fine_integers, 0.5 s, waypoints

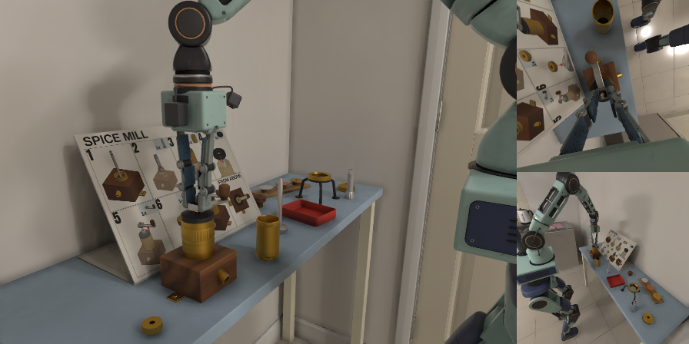R 496 197 168, 0 0 -100, -100 -1 0, 23. Base. Camera 72 635 357, 54 -81 -23, -83 -56 1
49631,19697,16775,-22295,22130,24,2329,0,0,0

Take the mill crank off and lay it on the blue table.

49643,19141,21243,-22297,22129,12,1400,-7,-22,-1
